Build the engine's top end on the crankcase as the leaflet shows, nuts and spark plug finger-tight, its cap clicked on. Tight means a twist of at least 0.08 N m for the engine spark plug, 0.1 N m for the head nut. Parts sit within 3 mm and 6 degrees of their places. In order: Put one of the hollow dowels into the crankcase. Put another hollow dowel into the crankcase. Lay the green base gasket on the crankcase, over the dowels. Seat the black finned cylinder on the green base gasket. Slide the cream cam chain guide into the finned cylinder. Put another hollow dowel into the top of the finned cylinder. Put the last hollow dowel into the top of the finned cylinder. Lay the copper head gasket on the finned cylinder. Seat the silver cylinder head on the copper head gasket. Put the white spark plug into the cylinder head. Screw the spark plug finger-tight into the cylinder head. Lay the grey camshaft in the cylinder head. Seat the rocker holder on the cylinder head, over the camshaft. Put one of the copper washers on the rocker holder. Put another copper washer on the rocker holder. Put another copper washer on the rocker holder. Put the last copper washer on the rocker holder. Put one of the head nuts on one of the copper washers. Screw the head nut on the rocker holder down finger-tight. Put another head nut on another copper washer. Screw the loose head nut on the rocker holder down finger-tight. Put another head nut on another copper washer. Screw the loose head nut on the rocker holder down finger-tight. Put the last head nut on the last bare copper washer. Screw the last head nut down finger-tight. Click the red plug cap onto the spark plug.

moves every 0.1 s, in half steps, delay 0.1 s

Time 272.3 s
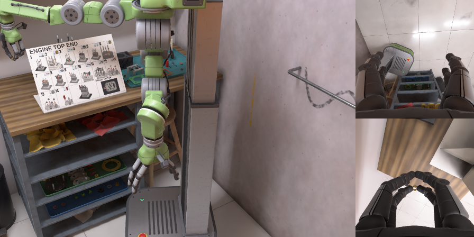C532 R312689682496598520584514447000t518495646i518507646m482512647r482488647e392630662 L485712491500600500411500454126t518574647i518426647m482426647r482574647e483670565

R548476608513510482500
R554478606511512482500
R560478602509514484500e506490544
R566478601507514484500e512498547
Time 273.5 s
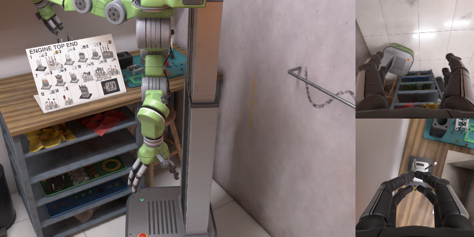C532 R348679738528591529572500430000t518495646i518507646m482512647r482488647e400626689 L485712491500600500411500454126t518574647i518426647m482426647r482574647e483670565

R537498533
R535496529500500500500
R529498525
R523498519
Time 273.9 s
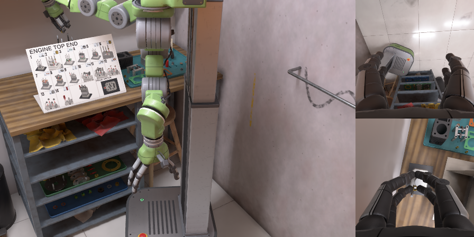C532 R355679746528592529572500430000t518495646i518507646m482512647r482488647e405630692 L485712491500600500411500454126t518574647i518426647m482426647r482574647e483670565

R514498509
hold
hold
R502498498
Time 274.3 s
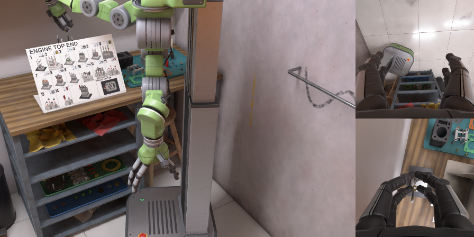C532 R357679748528591529572500430000t518495646i518507646m482512647r482488647e407631693 L485712491500600500411500454126t518574647i518426647m482426647r482574647e483670565

hold
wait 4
R502496496
hold
hold
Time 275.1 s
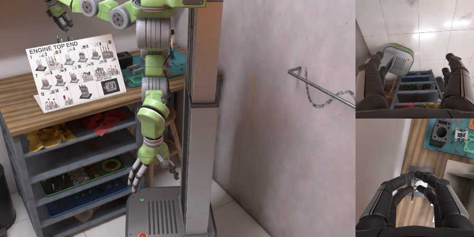C532 R357678748528591529572500430000t518495646i518507646m482512647r482488647e407631693 L485712491500600500411500454126t518574647i518426647m482426647r482574647e483670565

R504498498
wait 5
R506500502
R512502508
R514504511
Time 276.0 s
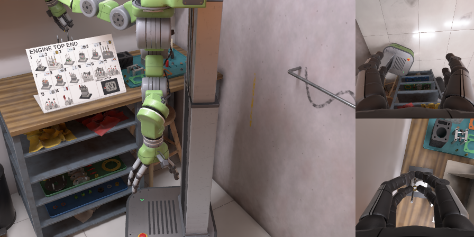C532 R357679748528591529572500430000t518495646i518507646m482512647r482488647e407632693 L485712491500600500411500454126t518574647i518426647m482426647r482574647e483670565

R512504508
R508504504
R506504500
R504506498
